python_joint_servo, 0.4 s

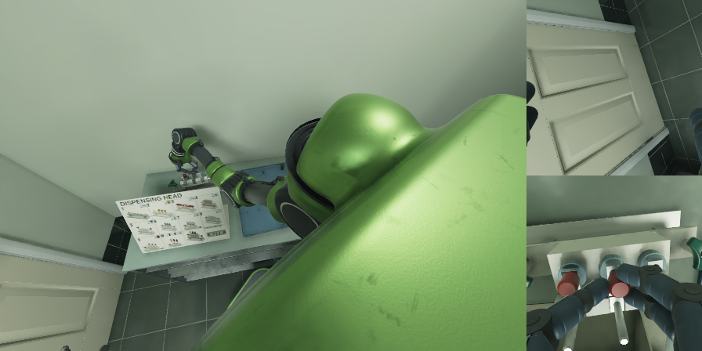R joints 7 37 63 29 -82 121, 707 -254 180, -6 -8 -99, -61 -79 10, 7, tips 0 -12 145, 12 10 146, -12 14 147. L joints 36 -13 114 2 -96 -20, 427 422 110, 68 18 -71, -68 -18 -71, 126, tips 0 75 145, 12 -74 147, -12 -74 147. Torso joints 744. Base. Head -52 55. Camera 78 -57 919, 35 -45 -82, -79 -61 0
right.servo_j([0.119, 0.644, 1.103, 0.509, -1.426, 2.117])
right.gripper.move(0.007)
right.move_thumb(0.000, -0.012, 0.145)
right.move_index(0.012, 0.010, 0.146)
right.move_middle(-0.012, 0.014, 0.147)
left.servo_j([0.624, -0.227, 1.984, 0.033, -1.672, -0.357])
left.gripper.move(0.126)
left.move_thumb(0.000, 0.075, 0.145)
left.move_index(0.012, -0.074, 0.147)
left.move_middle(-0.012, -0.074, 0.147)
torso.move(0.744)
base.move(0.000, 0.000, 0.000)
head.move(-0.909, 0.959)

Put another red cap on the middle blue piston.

right.servo_j([0.117, 0.644, 1.098, 0.509, -1.420, 2.115])
right.gripper.move(0.000)
right.move_thumb(0.000, -0.008, 0.144)
right.move_index(0.012, 0.009, 0.146)
right.move_middle(-0.012, 0.009, 0.145)
head.move(-0.907, 0.959)
